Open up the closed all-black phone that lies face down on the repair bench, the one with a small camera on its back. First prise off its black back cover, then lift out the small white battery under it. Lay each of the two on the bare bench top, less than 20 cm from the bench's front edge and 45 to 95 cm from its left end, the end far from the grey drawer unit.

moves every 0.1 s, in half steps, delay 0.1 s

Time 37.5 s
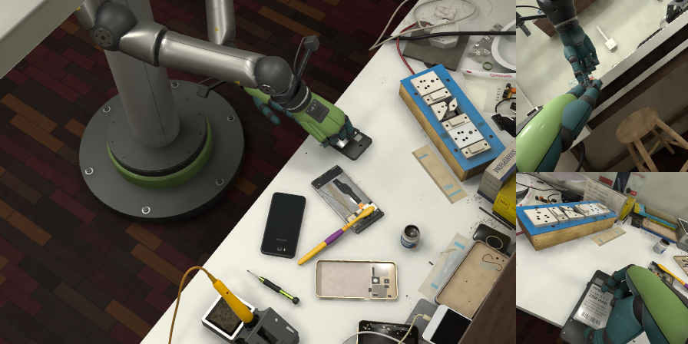C558 R518831483514595528580506441041t515508624i515586626m506544574r490540566l479539559e410775509 L493857503550572452448570550029t555396574i527357597m504347602r482355598l460377585e451797612

Ri500499499
R497502503
R497500503
R495500504i500497500
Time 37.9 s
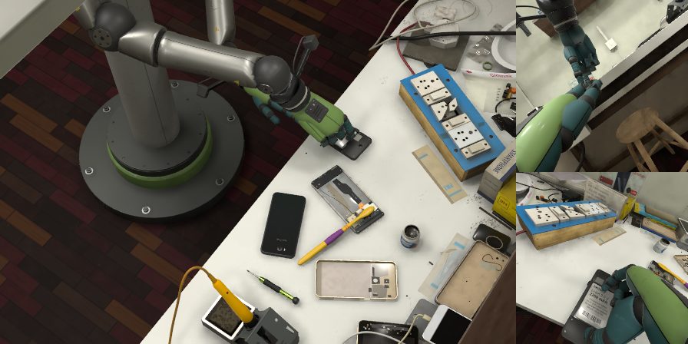C558 R517831484514595528580506441042t515509624i515587625m506544574r490540566l479539559e410776509 L493857503550572452448570550029t555396574i527357597m504347602r482355598l460377585e451797612

hold
R497500503i500496501
Ri500495501
Ri500494501
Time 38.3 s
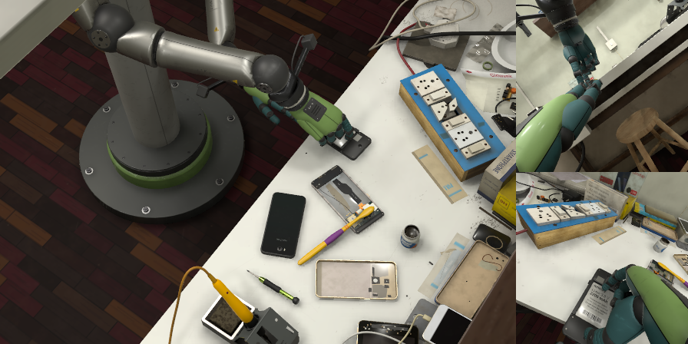C558 R517831484514595528580506441043t516508624i515589625m506544574r490540566l479539559e409777509 L493857503551571452448570549029t555396574i527357597m504347602r482355598l460377585e451797612

R500500500i500493500
Ri500492500
hold
Ri501492500 Lm501499500
R500498500i501492500
